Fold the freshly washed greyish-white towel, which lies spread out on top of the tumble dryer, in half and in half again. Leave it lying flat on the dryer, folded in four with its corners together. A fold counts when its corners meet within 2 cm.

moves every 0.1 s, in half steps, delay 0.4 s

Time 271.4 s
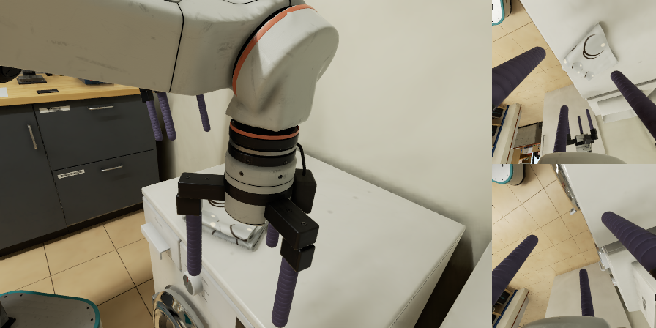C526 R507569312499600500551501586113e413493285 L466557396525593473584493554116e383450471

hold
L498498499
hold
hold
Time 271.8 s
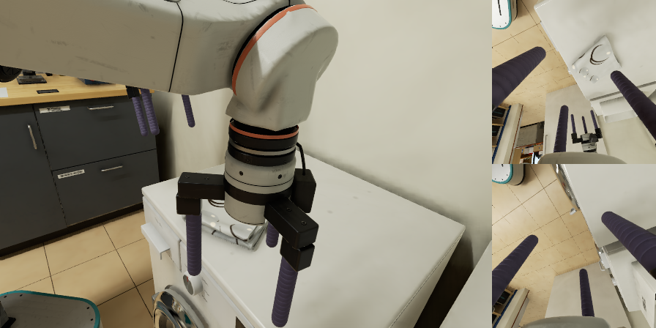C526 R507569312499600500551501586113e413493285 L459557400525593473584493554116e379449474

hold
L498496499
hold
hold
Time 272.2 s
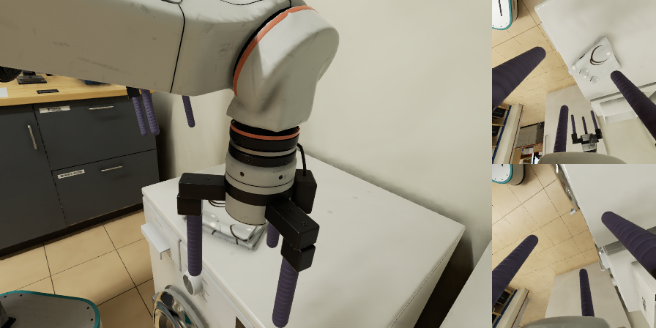C526 R507569312499600500551501586113e413493285 L459557400524593474584493554116e379449474

hold
hold
hold
hold
hold
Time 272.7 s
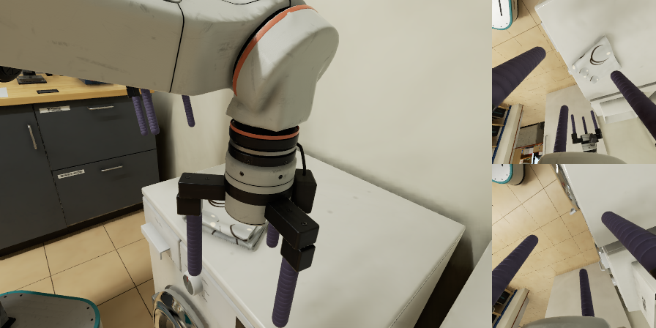C526 R507569312499600500551501586113e413493285 L459557400524593474584493554116e379449474

hold
hold
hold
hold
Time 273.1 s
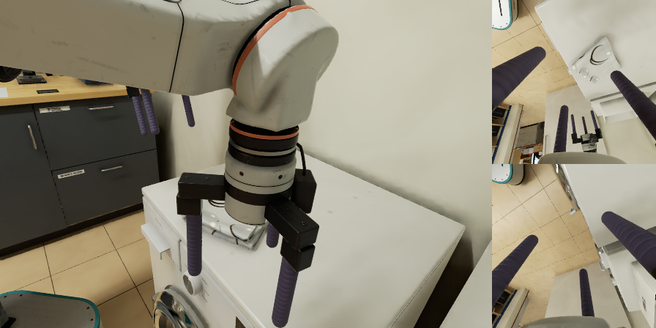C526 R507569312499600500551501586113e413493285 L459557400524593474584493554116e379449474

hold
hold
hold
hold
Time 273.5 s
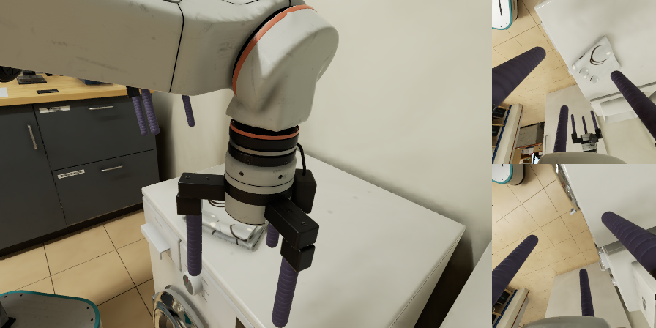C526 R507569312499600500551501586113e413493285 L459557400524593474584493554116e379449474

done
